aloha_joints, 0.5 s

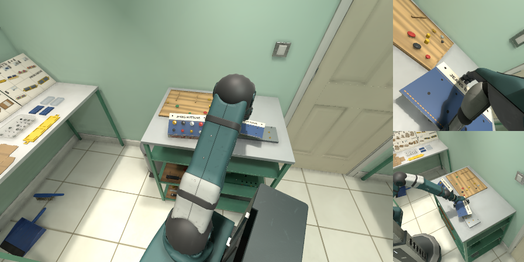R joints 86 42 96 4 -7, 120 -634 64, -7 -4 -100, 17 -98 2, 96, tips 15 -22 118, 22 114 120, 4 114 122. Torso joints 655. Base. Head -60 46. Camera -19 104 748, 35 -60 -72, -87 -50 0
[1.494, 0.726, 1.679, 0.065, -0.122, 1.00, 0.015, -0.022, 0.118, 0.022, 0.114, 0.120, 0.004, 0.114, 0.122, 0.655, 0.000, 0.000, 0.000, -1.049, 0.800]

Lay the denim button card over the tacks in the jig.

[1.493, 0.727, 1.677, 0.066, -0.121, 1.00, 0.014, -0.010, 0.122, 0.022, 0.105, 0.123, 0.004, 0.108, 0.123, 0.655, -0.141, -0.017, 0.249, -1.048, 0.800]
